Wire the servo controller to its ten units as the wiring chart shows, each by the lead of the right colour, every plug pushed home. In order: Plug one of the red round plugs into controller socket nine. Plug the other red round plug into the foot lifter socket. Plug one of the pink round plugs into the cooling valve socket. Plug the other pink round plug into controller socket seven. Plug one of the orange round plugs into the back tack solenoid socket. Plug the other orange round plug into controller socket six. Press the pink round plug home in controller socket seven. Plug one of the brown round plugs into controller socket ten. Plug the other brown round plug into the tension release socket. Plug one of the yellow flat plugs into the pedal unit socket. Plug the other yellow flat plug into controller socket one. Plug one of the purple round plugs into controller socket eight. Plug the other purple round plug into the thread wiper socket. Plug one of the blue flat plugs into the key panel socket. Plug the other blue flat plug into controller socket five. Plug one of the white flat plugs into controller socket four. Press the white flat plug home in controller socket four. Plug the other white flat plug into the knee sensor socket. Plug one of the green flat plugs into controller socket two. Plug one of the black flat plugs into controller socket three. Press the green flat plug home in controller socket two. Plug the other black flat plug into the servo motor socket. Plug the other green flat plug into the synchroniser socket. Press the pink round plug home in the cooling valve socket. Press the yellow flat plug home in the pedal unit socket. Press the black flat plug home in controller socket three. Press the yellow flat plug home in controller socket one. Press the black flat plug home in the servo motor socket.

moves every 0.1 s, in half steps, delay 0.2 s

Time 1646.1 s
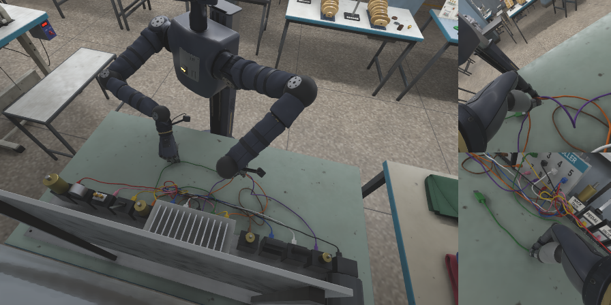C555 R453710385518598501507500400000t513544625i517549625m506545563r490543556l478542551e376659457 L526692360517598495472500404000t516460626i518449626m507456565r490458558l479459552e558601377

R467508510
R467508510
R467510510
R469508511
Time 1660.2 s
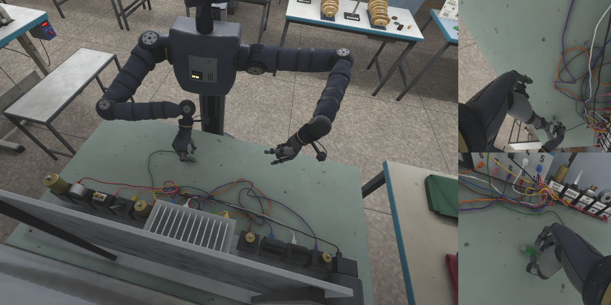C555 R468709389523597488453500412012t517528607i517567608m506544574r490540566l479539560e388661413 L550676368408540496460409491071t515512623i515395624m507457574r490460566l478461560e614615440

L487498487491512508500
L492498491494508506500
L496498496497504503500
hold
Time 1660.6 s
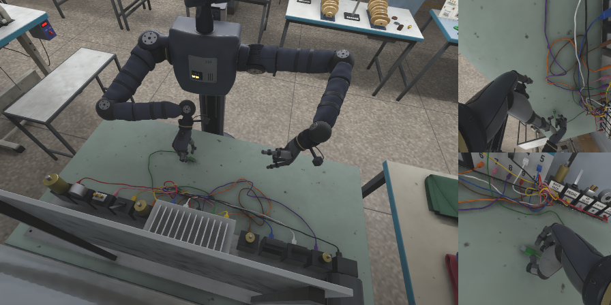C555 R468709389523597488453500411012t517528607i517567608m506544574r490540566l479539560e388661413 L547676365406534503466406500071t515512623i515395624m507457574r490460566l478461560e613614437

hold
hold
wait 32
R500502500e500488494
R499504499e501480493
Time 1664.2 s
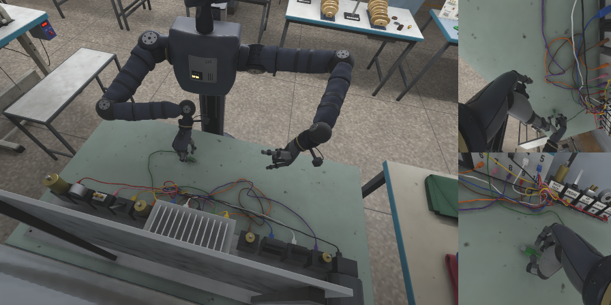C555 R468709389523597488453500411012t517528607i517567608m506544574r490540566l479539560e388661413 L547676365406534503466406501071t515512623i515395624m507457574r490460566l478461560e613614437

R499506499e501482493
R500506500e501484493
R500506500e503484492
R500504497e504484493
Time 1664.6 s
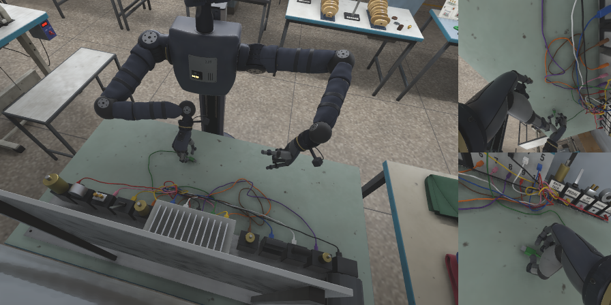C555 R467710389523597488453500412012t517528607i517567608m506544574r490540566l479539560e388657412 L547676365406534503466406501071t515512623i515395624m507457574r490460566l478461560e613614437

R500506500e504486493
R500506500e501490496
R500506500
R499504499
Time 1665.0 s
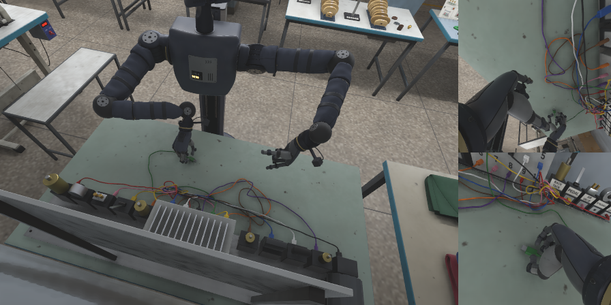C555 R468711389523597488454500411012t517528607i517567608m506544574r490540566l479539560e389655410 L547676365406534503466406501071t515512623i515395624m507457574r490460566l478461560e613614437

R499506501
R499506501
R500506500
R499506499
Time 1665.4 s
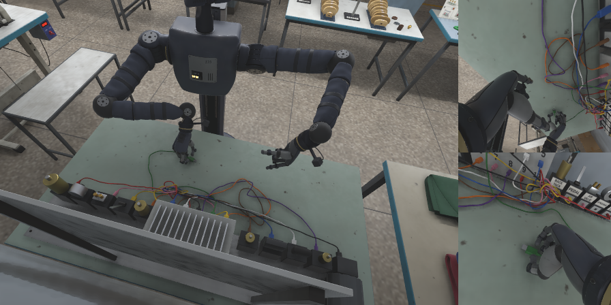C555 R467713388523597488453500411012t517528607i517567608m506544574r490540566l479539560e389655411 L547676365406534503466406501071t515512623i515395624m507457574r490460566l478461560e613614437

R500506500
R500506500
R500504500
R499504499
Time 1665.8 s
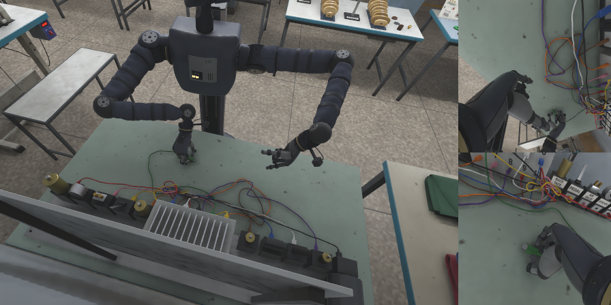C555 R467714388523597488453500411012t517528607i517567608m506544574r490540566l479539560e389656411 L547676365406534503466406501071t515512623i515395624m507457574r490460566l478461560e613614437

R499504499
R500504500
R500506500
R500506500
